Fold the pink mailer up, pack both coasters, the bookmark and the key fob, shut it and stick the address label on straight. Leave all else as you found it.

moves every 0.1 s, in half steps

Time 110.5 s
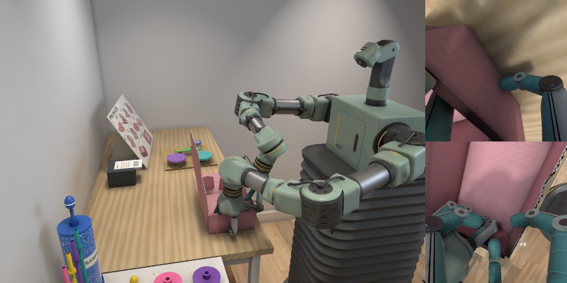C522 R526648476466594509594534500039t500471633i526515633m480509628e534580538 L514665465496599515519515403006t500515631i507493629m495493629e562602404

R493490511m488513511 L499508502
R496468507m488512510 L499506502
R501454519m490510507
R508442539 L501506502
R507442574496510499500m503496497 L504506501498500499500
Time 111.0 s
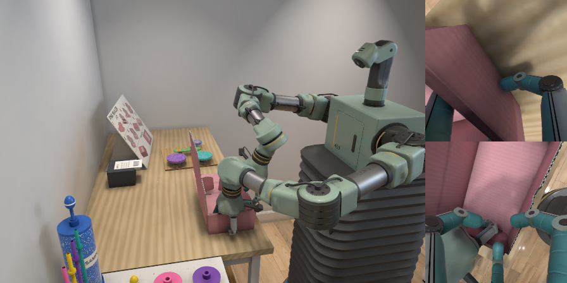C522 R524641479465593514594535501050t500471633i526515633m468523639e535573540 L514665465497599515519515403006t500515631i507493629m495493629e562602404

R495450604484524491500m506493495 L504506501492500498500
R476462626470540480500m506493495 L504506501486500496500
R463472639462554471500 L503506503485500496500
R453480643461564467500 L504504501485500496500
R451484644463570467500 L506504500484500498500
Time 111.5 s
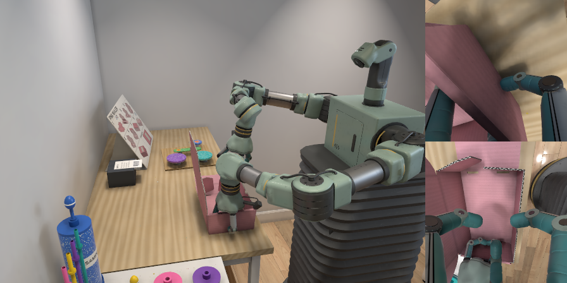C522 R518633509485599500591514460044t500471633i526515633m474515633e535576575 L514665466499600505519505402006t500515632i507494629m495494629e560599408

R450498642469572469500 L506504500486500498500
R452516634474574472500
R454534626480576476500
R455544622485578479500
R456552619489576480500
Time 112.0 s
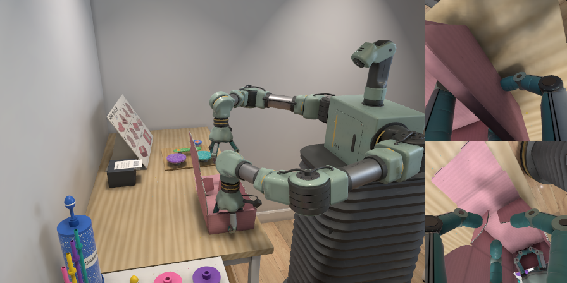C522 R508639538500599485554487417044t500471633i526515633m474515633e544588604 L514665466499600500519500402005t500515632i507494629m495494629e558597411

R457556615491572481500
R459562599492560483500
R465570576495542488500
R472574549498522493500
R478574529
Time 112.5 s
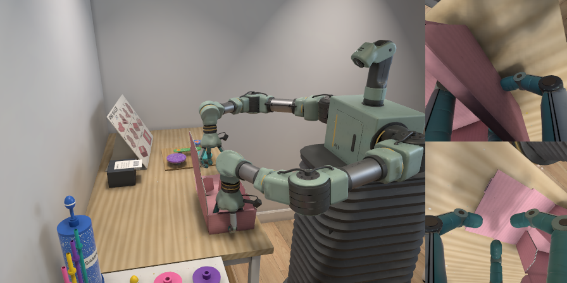C522 R500653556505598479520479404044t500471633i526515633m474515633e551598613 L514665466499600500519500402005t500515632i507494629m495494629e558598411

R485558517
R492532508
hold
hold
hold
R503496497500502500500
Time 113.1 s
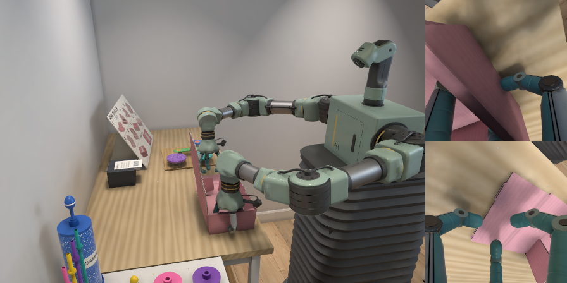C522 R497661558505598480519479404044t500471633i526515633m474515633e551602613 L514665466499600500519500402005t500515632i507494629m495494629e558598411

hold
L502502499t500491495i492506494m508507493
R502498499 L499498502t500500501i499500500m501500500
L499484504502500499500t500502500i501499500m499499500
L499460504508500500500t500503499i502498500m497498500
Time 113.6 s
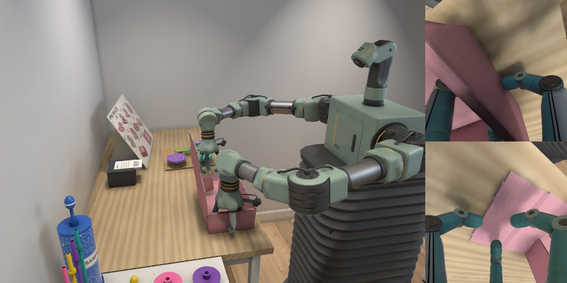C522 R497661558505598479518479404044t500471633i526515633m474515633e551602613 L514664466500600501519501402008t500517633i508493629m494493630e558597411

L501432502516500502500t500503499i503498500m497498500
L504412501522500504500t500507499i508496501m491496501
L506410508524502504500t500513500i515493502m484493502
L503422519522500504500t500510501i514494503m485494503
L501444533520500503500m489496502
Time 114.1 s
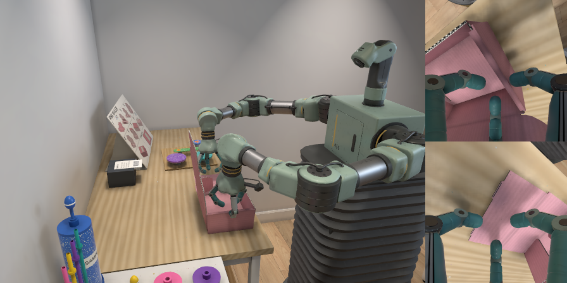C522 R498661558505598479518479404044t500471633i526515633m474515633e551602613 L514647469497599516518516403038t500530633i522486631m478487632e561592406

L496466545515500504500i505498501
L497482541510500503500i503499501
hold
hold
L504496499502500501500
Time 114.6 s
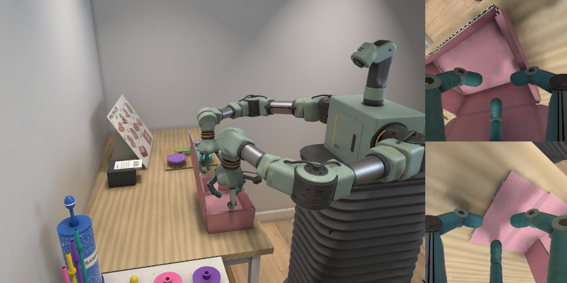C522 R497661558505598479518479404044t500471633i526515633m474515633e551602613 L513644475496598521518522404043t500530633i525485632m475486632e560592408

hold
L502498499
L500504500
L496514501500502500500
L495522503
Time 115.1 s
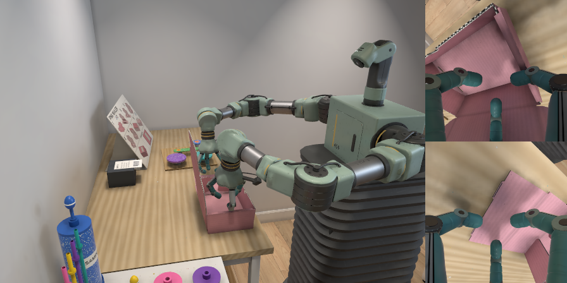C522 R497661558505598479518479404044t500471633i526515633m474515633e551602613 L512645476496597522517522404043t500530633i525485632m475486632e560592408

L498526501
L500526500
L501526498
L501530498t500501501
L500532500
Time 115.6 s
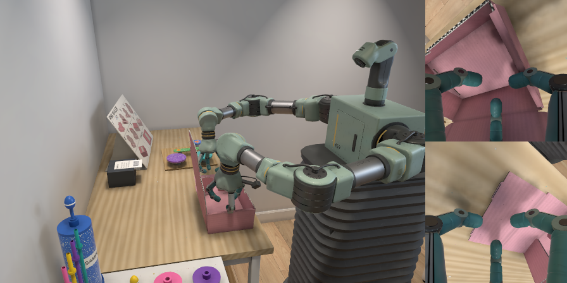C522 R498660558504598479518479404044t500471633i526515633m474515633e551602613 L512648476495598521517521404041t500527629i526485632m475486632e559594409

L502524501t500503504
L502508501t500504506
L501490502504506499500t500505507
L500470508502514501500t500506507
L499466518495532505500
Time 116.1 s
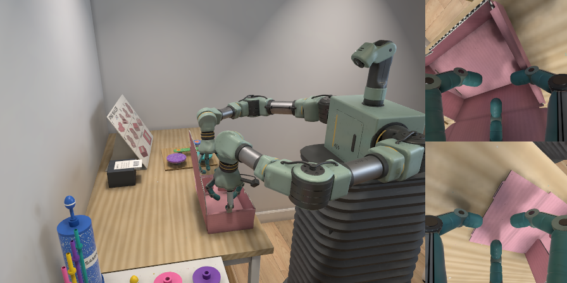C522 R497661558505598479518479404044t500471633i526515633m474515633e551602613 L511646476497598520513520403044t500531635i526485632m475486632e559593410

R504494499 L500474531488552507500t500501500
L500492539481568507500t500498498
L499502543480574507500t500498497
L497510543478576504500
L497518543479578503500
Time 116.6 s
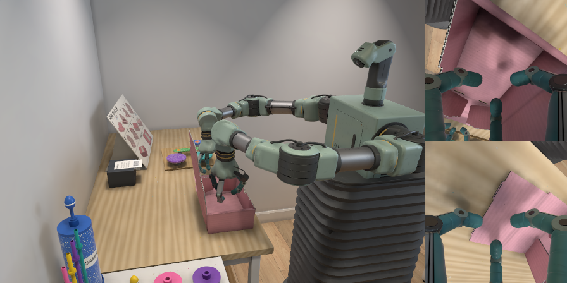C522 R497661558505598479518479404044t500471633i526515633m474515633e551602613 L511645485499600506461506408043t500530633i526485632m475486632e554585423

L496540536483574502500
L499566527489564501500
L500584516496550501500
L499586510500540500500
L500576506502528501500
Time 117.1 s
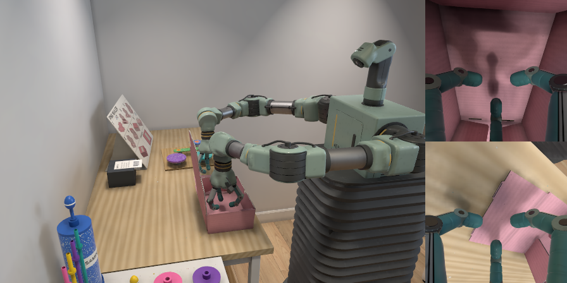C522 R497661558505598479518479404044t500471633i526515633m474515633e551602613 L510661490501600500426501433043t500530633i526485632m475486632e551589433

L501564502
L504544501499506502500
hold
hold
Lm499499501
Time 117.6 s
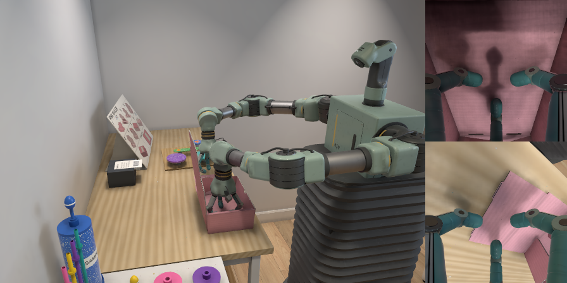C522 R498660558504598479518479404044t500471633i526515633m474515633e551602613 L510668491500600500423500436043t500530632i525485632m475486632e550595435

Li498501500m502501500
Lt500497499i494504498m506503498
R504488485 Lt500493497i489506495m510506495
R508470463 Lt500494499i494504498m506503498
R513450437 Lt500498500i499500500m500500501
R515438419500502500500 Lt500506504i508495504m492495504
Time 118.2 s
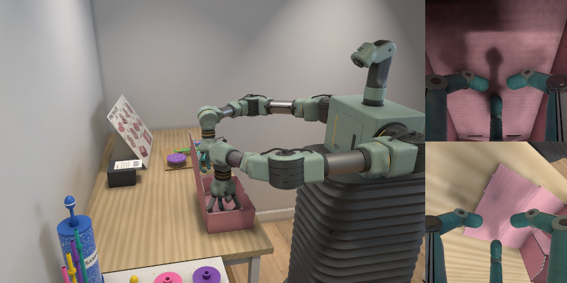C522 R498657553505598479518479404044t500471633i526515633m474515633e550600611 L509668490500600500423500436027t500525629i518490629m482490629e551595435

R518446416 Lm492495504
R515468419500502500500 Lt500507505i508496504m491495504
R513504435 Lt500507504i506497503m493496503
R508538455 Li505497503m494496503
R507550465498500499500 Li505497502m495497502
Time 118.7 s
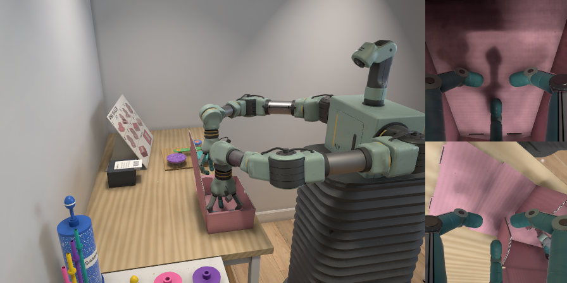C522 R501653537504598479517479404044t500471633i526515633m474515633e544600603 L510668491500600500423500436042t500529632i525486632m474485632e550595435

R508536461 Lt500505503
R511514453496500501500 Lt500505503m496498502
R512502447494500500500
R512498456 Li503498502
R507498473 L503508497
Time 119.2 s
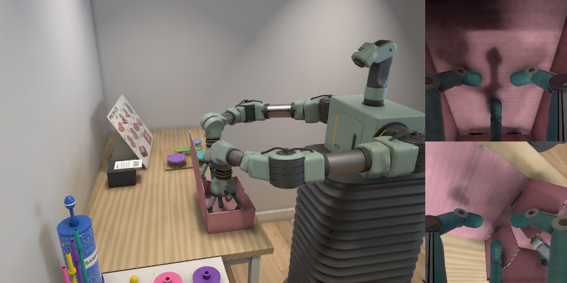C522 R503658528505597476517476404044t500471633i526515633m474515633e542604598 L510667491499600500423500436045t500530633i526485632m473485632e550595435

R502496501m501500499
R495496528504500501500
R492484545 Lm497499503
R491464547 Lt500504503i503498503
R494444538500500500500 Lm498499503
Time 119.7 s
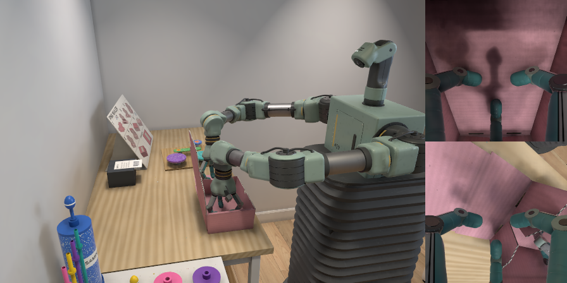C522 R502655533504597477517477404043t500471633i526515633m475515632e544602601 L510667491499600500423500436045t500531633i526485632m474485632e550595435

R497434528498500499500 Lt500503502
R496442532 Li502498502
R492462552
R489486572504500499500
R490510582506500500500 Lt500502501
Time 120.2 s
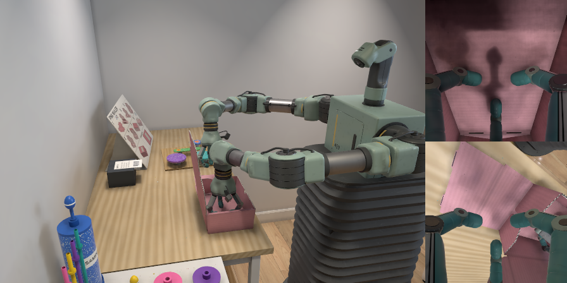C522 R500646543504597477517477404043t500471633i526515633m475515632e547596607 L510667491500600500423500436045t500531633i526485633m474485633e550595435

R490530574
R492552560
R494562544 Lt500501501i501498502
R495564536
R496550524 Lm498500502
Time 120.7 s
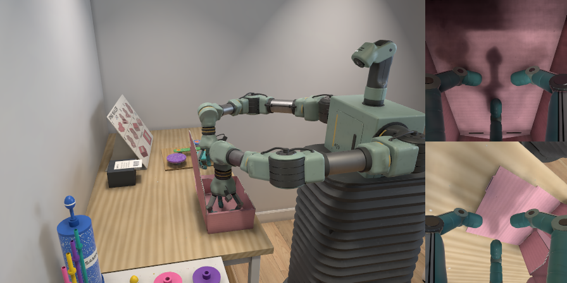C522 R498656557504598479517478404043t500471633i526515633m475515632e551600613 L510667491500600500423500436045t500531633i526485633m474485633e550595435

R499528512
Lt500500501
hold
Lm498500501
hold
R503504497t500495503i505503504m494503504 Lt500500501
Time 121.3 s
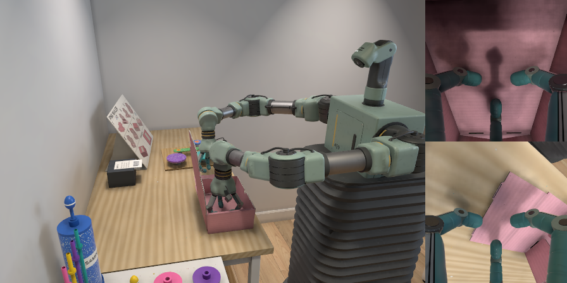C522 R498660559504598479517479404043t500470633i526515633m475515632e552602613 L510667491500600500423500436045t500530633i526485633m474484633e550595435

R505516491 Lt500499500m499501501
R505526489m495503504 Li500499501
R505530489t500498501
R503522488
R503510482
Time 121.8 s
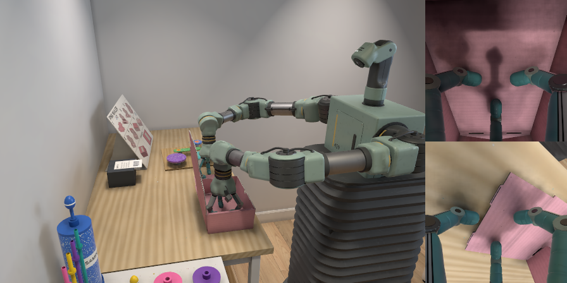C522 R498665557504598479517479404055t500465636i531518636m469518637e552605612 L510667491500600500423500436044t500530633i526485633m474484633e550595435

R504500476
R507498475
R506492479
R504484485498500499500
R504478486494500498500t500504499
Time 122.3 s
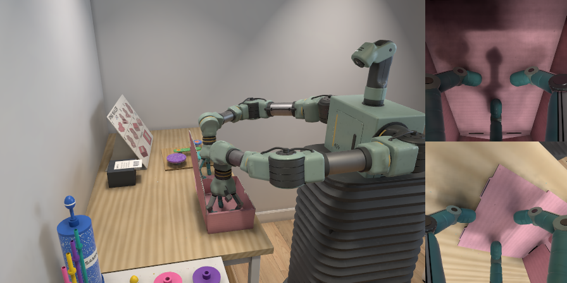C522 R499664553504598479517479404059t500460637i531518636m469518637e550605611 L510667491500600500423500436044t500530633i526485632m474485632e550595435

R503472488t500506498 Lt500500499m500501502
R504468486494500500500t500508498
R504462485494500500500t500508498 Li499499502
R505460481492500498500t500508498 L503508497500498500500
R506460479492500498500t500509497 Lt500500501
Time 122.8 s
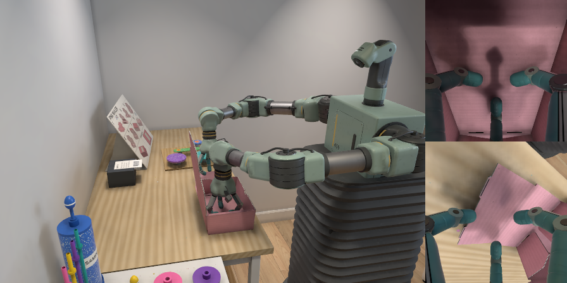C522 R499657551505597475516474405058t500461637i531518636m469518637e550602611 L510668491500600500423500436041t500530632i525486632m477487632e551595435

R507462475492500498500t500510497 Lm497499502
R506464471 Lm496498502
R505472472494498498500t500510497 Lm495498502
R506484479
Rt500509498 Li501497502m495497502
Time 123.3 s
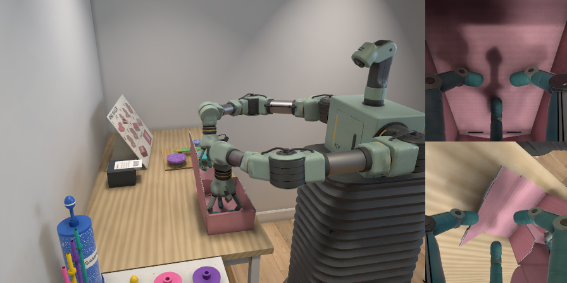C522 R500651548505596472516472405055t500465635i531518636m469518637e549600610 L510668490500600500423500436041t500530632i525486632m476487632e551595434

Rt500508499 Lm495497502
Li502497503
Rt500505500 Lm495497503
Rt500504501
Rt500503502
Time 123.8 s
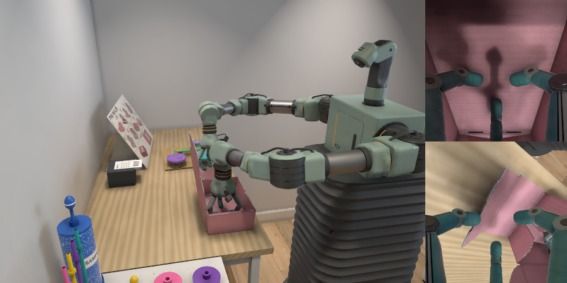C522 R500651548505596472516472405053t500467635i531518636m469518637e549600610 L510667490500600500423500436042t500529632i525486632m475486632e551595435

Rt500503502 Lt500501501i502496503m495497503
Rt500503501 Li503496503
Rt500503501
hold
Rt500503500 Lm495496503
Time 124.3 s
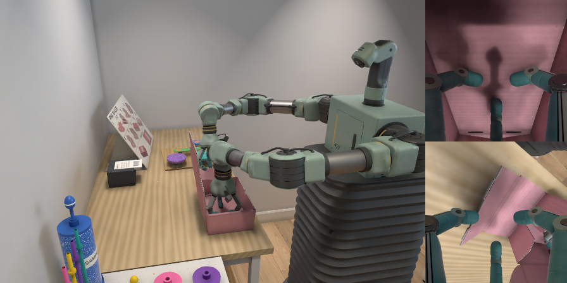C522 R500651548505596472516472405056t500464638i531518636m469518637e549600610 L509667490500600500423500436042t500529633i525486632m474486632e551595435

Rt500504499
Rt500505498
R500508506 Li503496503
R499514529496500499500
R495530540494500498500t500505499 Lt500502501i504496503m495497503
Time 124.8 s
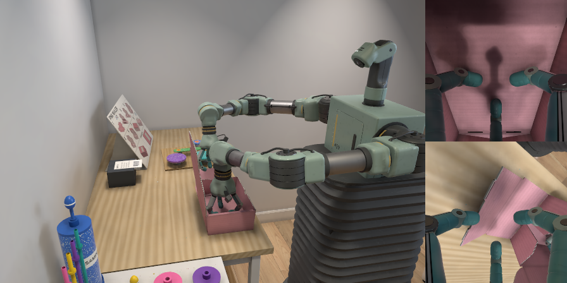C522 R499653550506596472516471406053t500467636i531518636m469518637e550600611 L509667490500600500423500436043t500529633i525485632m474485632e551595435

R497544541494500500500 Li504496503
R499554527494500500500t500498501 L506508500
R499554510494500500500t500496501
R502542494t500496501
R505522481
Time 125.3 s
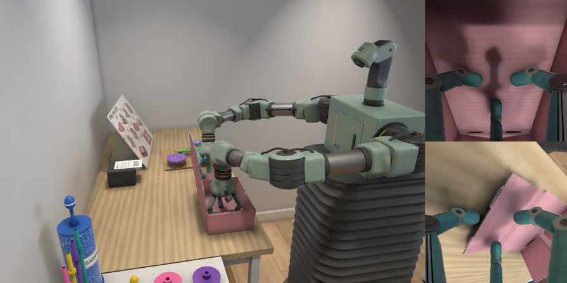C522 R499664554506594467517467407055t500465637i531518636m469518637e553606614 L509667490500600500423500436043t500530633i525485632m474485632e551595434

R508506471498502499500 Li505496503
R508496463496500499500
R509486459494500498500
R509474459492500500500
R508456463490500499500
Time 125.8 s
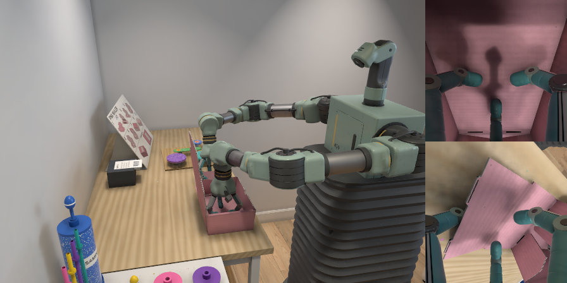C522 R500662546506593464516463408055t500464637i531518636m469518637e552608612 L509667490500600500423500436044t500530633i525485632m474485632e551595434

R506440469488500499500
R507430467488500497500 Lm496498504
R507426465488500497500 Li505496504
R510428455490500497500 Lt500501500
R510428447492500500500 Li505496503
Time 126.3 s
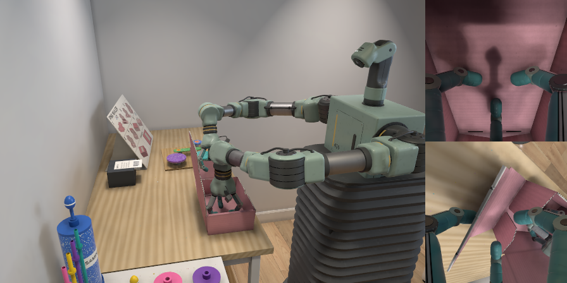C522 R501647538508589456515455412056t500463637i531518636m469518637e550604610 L509667491500600500423500436044t500531633i526485633m474485633e551595434

R513434435
R513440427t500502499 Lt500499500i505496503m495497503
R515452421
R516460417
R513460445498500499500
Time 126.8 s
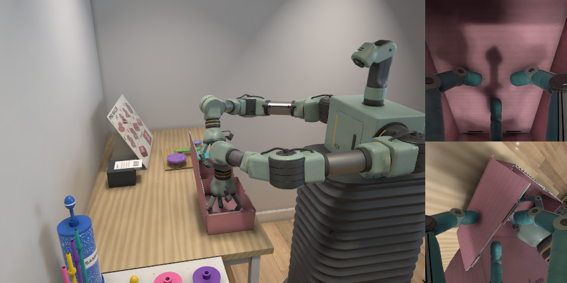C522 R504636522508589455515454412056t500464637i531518636m469518637e544600602 L509667491500600501423500436044t500530633i526485633m474485633e551595434

R505450489494500498500
R494458544492500498500
R485480585490500497500
R480500606488500499500t500501500
R478510612488500499500
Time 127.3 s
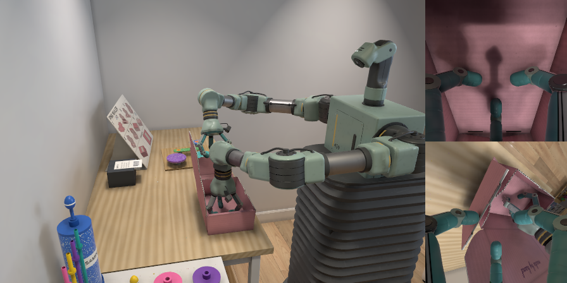C522 R502631535509585449515448416055t500465636i531518636m469518637e547597608 L509667491500600500423500436044t500530633i526485633m474485633e551595435

R479520610486500498500
R482530605486500496500
R486544598486500496500t500499500
R489554588488500499500
R492558570492500500500 Lm495497502
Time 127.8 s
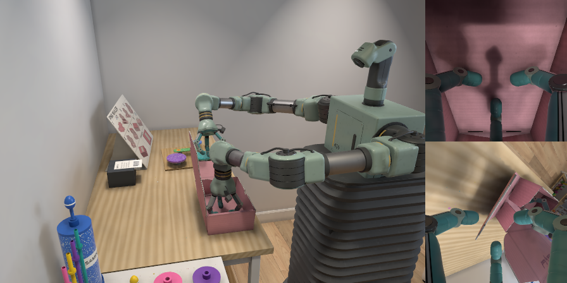C522 R498638555511580441514440421055t500465636i531518636m469518637e556601618 L509667491500600500423500436044t500530633i526485633m474485633e551595434

R494556552494500500500
R496540530
R498522514
hold
hold
